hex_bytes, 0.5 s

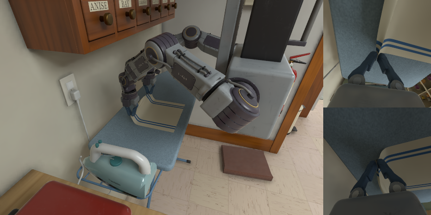R -71 477 921, 0 100 0, 95 0 -31, 1. L -143 477 700, 0 100 0, 95 0 -31, 1. Base. Camera 1412, 0 54 84, 100 0 0

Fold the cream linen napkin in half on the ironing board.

804C8A678800800800FFF7FCC89681800800800FFF800800800
